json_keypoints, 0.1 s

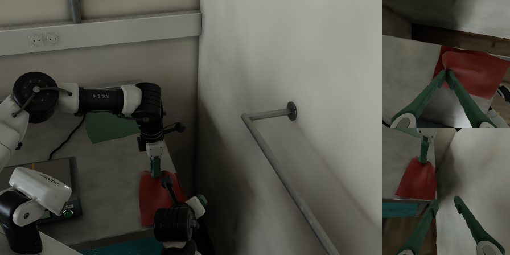R 602 -77 997, 77 22 -60, 60 -59 54, 44. L 726 129 935, 11 3 -99, -70 -71 -10, 2. Camera -129 -471 1878, 70 39 -59, 49 -87 2
{"right": {"points": [510.0, -103.6, 1069.0, 583.3, -57.7, 979.8, 621.3, -95.5, 1014.5]}, "left": {"points": [712.6, 125.3, 1054.5, 718.1, 121.5, 934.2, 733.2, 136.7, 936.4]}}

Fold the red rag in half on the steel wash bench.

{"right": {"points": [510.2, -103.6, 1068.8, 583.4, -57.7, 979.7, 621.5, -95.5, 1014.3]}, "left": {"points": [727.0, 132.7, 1043.1, 729.2, 126.2, 922.7, 746.0, 142.2, 924.4]}}
